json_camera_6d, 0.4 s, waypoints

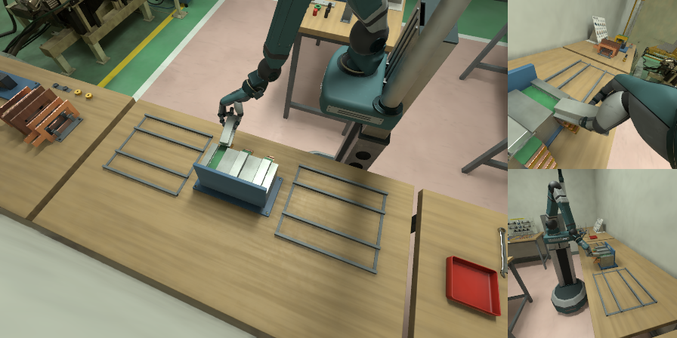R -90 -163 892, -13 84 53, -96 -23 13, 15, tips 16 25 124, 15 65 125, 7 45 63. Base. Camera 842, -1 -50 -87
{"arm": {"position": [-0.090, -0.163, 0.892], "rotation": [-0.228, 0.497, -0.837, -0.965, -0.231, 0.125], "gripper": 0.015, "thumb": [0.016, 0.025, 0.124], "index": [0.015, 0.065, 0.125], "middle": [0.007, 0.045, 0.063]}, "base": [0.000, 0.000, 0.000]}

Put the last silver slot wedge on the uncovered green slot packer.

{"arm": {"position": [-0.088, -0.157, 0.920], "rotation": [-0.209, 0.539, -0.816, -0.971, -0.212, 0.109], "gripper": 0.000, "thumb": [0.019, 0.048, 0.117], "index": [0.019, 0.044, 0.117], "middle": [0.007, 0.045, 0.063]}, "base": [0.000, 0.000, 0.000]}
